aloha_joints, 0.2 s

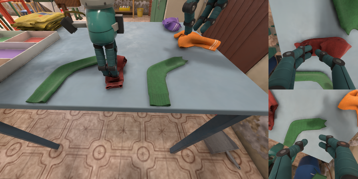R joints 99 57 -89 98 -80 77 -60, 477 -162 134, 0 0 -100, 50 -87 0, 30, tips 0 -24 145, 12 23 147, -12 23 146. L joints 115 35 -121 102 -77 45 77, 424 63 36, 4 -1 -100, 100 -4 4, 8, tips 0 13 146, 12 -12 146, -12 -12 146. Torso joints 482. Base. Head 0 49. Camera 186 0 214, 66 0 -75, 0 -100 0
[2.004, 0.613, -2.110, 1.782, -1.342, 0.783, 1.339, 0.06, 0.000, 0.013, 0.146, 0.012, -0.012, 0.146, -0.012, -0.012, 0.146, 1.732, 0.991, -1.557, 1.703, -1.401, 1.338, -1.053, 0.24, 0.000, -0.024, 0.145, 0.012, 0.023, 0.147, -0.012, 0.023, 0.146, 0.482, 0.000, 0.000, 0.000, -0.002, 0.852]

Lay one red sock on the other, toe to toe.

[2.003, 0.605, -2.124, 1.791, -1.376, 0.762, 1.372, 0.07, 0.000, 0.014, 0.145, 0.012, -0.012, 0.146, -0.012, -0.012, 0.146, 1.731, 0.990, -1.558, 1.702, -1.401, 1.338, -1.053, 0.24, 0.000, -0.024, 0.145, 0.012, 0.023, 0.146, -0.012, 0.023, 0.146, 0.481, 0.000, 0.000, 0.000, -0.002, 0.853]
